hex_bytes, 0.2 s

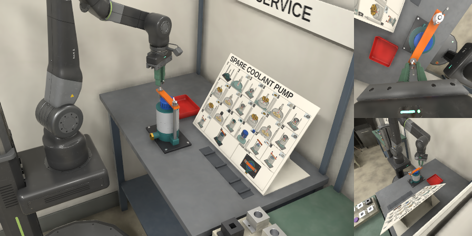R -66 643 1235, 0 100 0, -50 0 -86, 17. Base. Camera 873, 0 55 83, 100 0 0

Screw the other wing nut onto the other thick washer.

807801817800800800FFF800800800
